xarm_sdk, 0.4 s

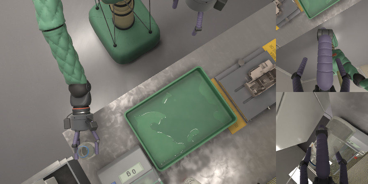R 759 -590 110, 85 -48 -21, 2 43 -90, 78. L 604 -68 365, 0 0 -100, 0 -100 0, 102. Camera 814 -393 1007, -16 10 -98, 54 84 0
right.set_servo_cartesian([758.7, -589.9, 110.3, -103.0, 21.8, -124.0])
right.set_gripper_position(650)
left.set_servo_cartesian([603.9, -67.6, 364.6, -179.9, 0.1, 0.0])
left.set_gripper_position(850)

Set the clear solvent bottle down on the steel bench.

right.set_servo_cartesian([757.2, -592.8, 76.3, -102.9, 21.8, -124.0])
right.set_gripper_position(549)
left.set_servo_cartesian([603.8, -67.4, 364.7, -179.9, 0.1, 0.0])
